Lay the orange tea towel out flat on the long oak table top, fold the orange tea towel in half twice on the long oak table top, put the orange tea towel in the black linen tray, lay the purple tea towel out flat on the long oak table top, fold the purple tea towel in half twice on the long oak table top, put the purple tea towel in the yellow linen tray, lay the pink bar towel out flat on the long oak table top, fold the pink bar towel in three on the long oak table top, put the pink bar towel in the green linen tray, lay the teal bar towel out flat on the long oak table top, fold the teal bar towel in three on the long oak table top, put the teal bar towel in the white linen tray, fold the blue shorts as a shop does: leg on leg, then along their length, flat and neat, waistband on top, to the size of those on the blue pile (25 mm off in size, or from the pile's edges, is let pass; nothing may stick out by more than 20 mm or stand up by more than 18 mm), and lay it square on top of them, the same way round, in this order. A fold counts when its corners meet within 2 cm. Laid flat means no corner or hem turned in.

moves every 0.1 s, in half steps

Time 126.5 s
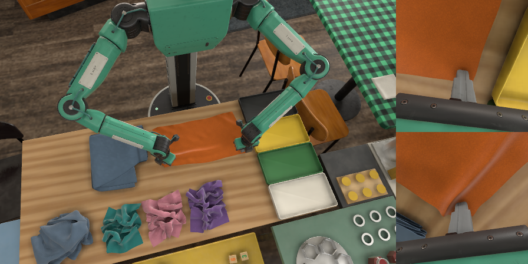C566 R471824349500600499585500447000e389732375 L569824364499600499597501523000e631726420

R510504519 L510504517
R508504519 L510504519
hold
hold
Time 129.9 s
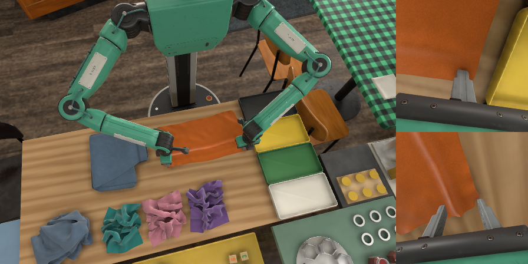C566 R475816350500600501501501400056e390734375 L571824367499600500597501523000e633726422

R509504507498538500500
R509504507498538500500
R507506507500538500500
R507506507500538500500
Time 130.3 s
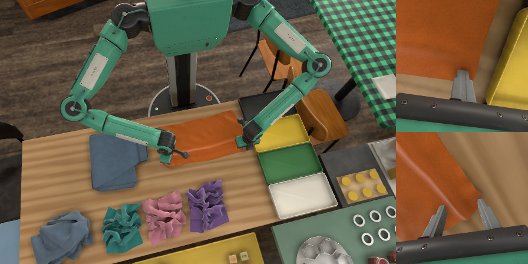C566 R477818351500600500473500404056e391736375 L571824367499600500597501523000e633726422

R509506507500538500500
R509504509500538500500
R507502507500534500500
R504502504500520500500
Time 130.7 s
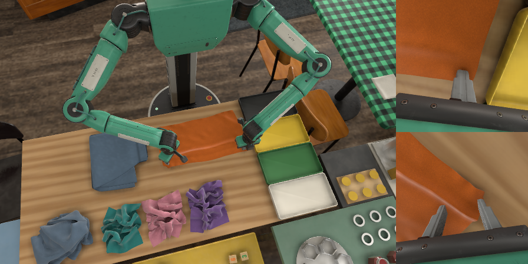C566 R478819352500600501449501414056e392738376 L571824367499600500597501523000e633726422

hold
hold
hold
R500510502
R498522500498502502500
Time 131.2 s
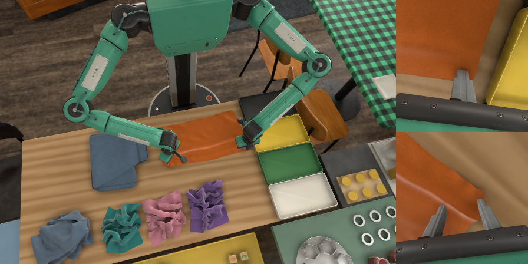C566 R478820352500600501448500415056e392739376 L571824367499600500597501523000e633726422

R498528500
R498524500
R498514502
R500504502
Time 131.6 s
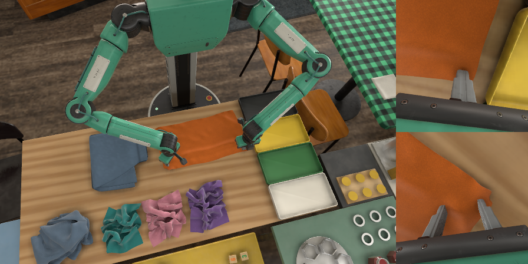C566 R478825352499600500447499415056e393741376 L571824367499600500597501523000e633726422

hold
hold
R500504502500500500497
R500504502500500500508
R500502502500500500508
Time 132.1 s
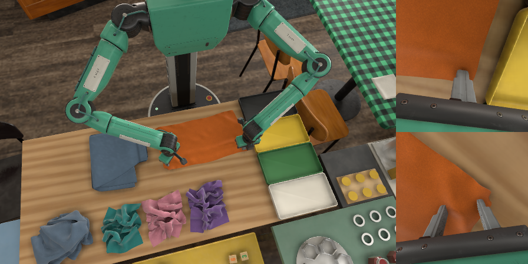C566 R478825352499600500447499415053e393741376 L571824367499600500597501523000e633726422

R500502502500500500508
hold
R500502502500500500497
hold
R500504504500500500497
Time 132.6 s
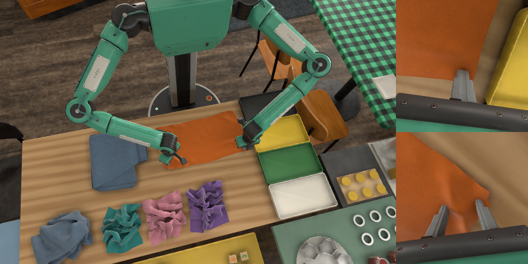C566 R478825352500600500447499415049e393741376 L571824367499600500597501523000e633726422

hold
R498502502500500500497
hold
R500504502500500500497
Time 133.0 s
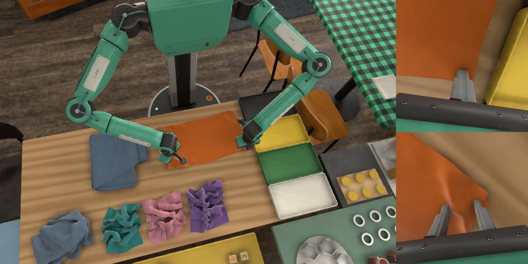C566 R478825352500600499447499415043e393741376 L571824367499600500597501523000e633726422

hold
R498502504500500500497
hold
R500504502502500502497
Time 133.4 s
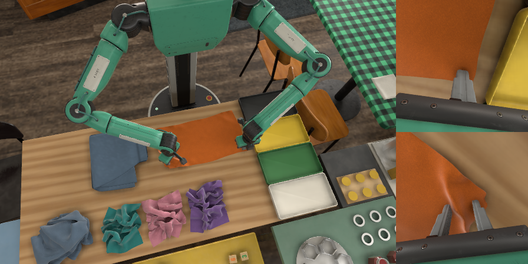C566 R478825352500600499447499415038e393741377 L571824367499600500597501523000e633726422

hold
R500502502500500500497
hold
R498504504500500500497
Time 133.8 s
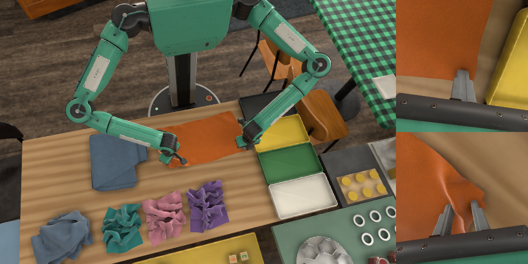C566 R478825352500600500447499415032e393741376 L571824367499600500597501523000e633726422

hold
R498502504500500500497
hold
R500504502500500500497
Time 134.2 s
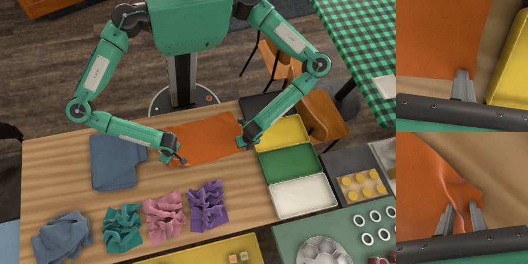C566 R478825352500600499447499415027e393741377 L571824367499600500597501523000e633726422

hold
R498502502502500500497
hold
R498504504500500502497
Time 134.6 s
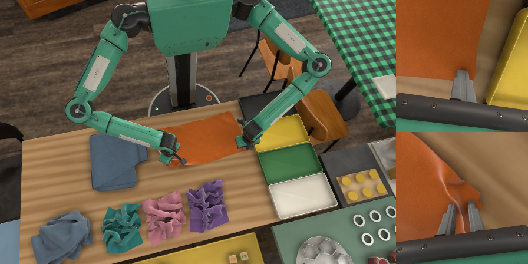C566 R478825352500600500447500415021e393741376 L571824367499600500597501523000e633726422

hold
R500502504500500500497
hold
R500504502502500500497
